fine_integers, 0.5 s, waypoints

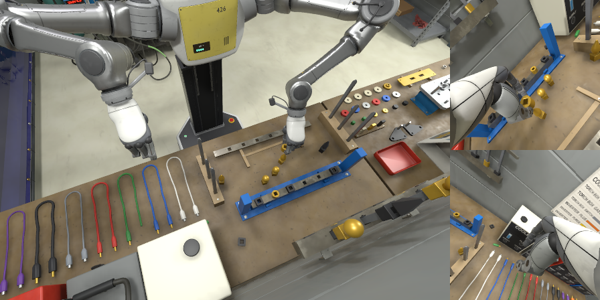R 539 -328 1203, 0 0 -100, 100 -1 0, 22, tips 14 24 134, 16 78 135, 6 46 80, -11 44 71. L 572 136 942, -1 0 -100, -95 32 1, 13, tips 15 -30 134, 17 -70 135, 7 -48 67, -11 -47 60. Base. Camera 881 -251 1727, -44 18 -88, 38 93 0
53870,-32832,120337,-22276,-22126,-8,2183,1425,2398,13358,1634,7760,13519,646,4642,7990,-1059,4357,7094,57167,13649,94197,18279,-25448,-6,1270,1531,-3046,13351,1714,-7044,13497,734,-4827,6726,-1103,-4700,6016,0,0,0

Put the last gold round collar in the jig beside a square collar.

53855,-32845,120271,-22269,-22123,-5,2081,1454,2378,13362,1622,7723,13514,627,4690,7964,-1062,4383,7059,68271,22049,90666,23865,-20459,-23,0,1620,-4201,13089,1838,-5992,13174,734,-4830,6717,-1102,-4708,6018,1,2,-3
